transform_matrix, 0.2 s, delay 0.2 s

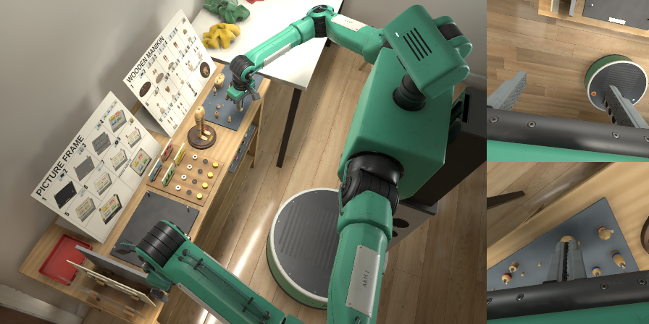R 555 -180 68, 0 0 -100, 39 92 0, 4. L 436 564 366, 0 0 -100, 0 -100 0, 110. Base. Camera 245 717 1252, 15 -48 -86, -93 -36 4
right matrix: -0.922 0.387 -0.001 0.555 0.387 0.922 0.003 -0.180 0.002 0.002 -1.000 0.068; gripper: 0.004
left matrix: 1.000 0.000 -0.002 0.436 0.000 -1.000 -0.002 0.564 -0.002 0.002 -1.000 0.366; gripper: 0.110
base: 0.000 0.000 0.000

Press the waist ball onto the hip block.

right matrix: -0.712 0.702 0.001 0.583 0.702 0.712 0.003 -0.134 0.001 0.003 -1.000 0.145; gripper: 0.000
left matrix: 1.000 0.000 -0.001 0.436 0.000 -1.000 -0.001 0.564 -0.001 0.001 -1.000 0.365
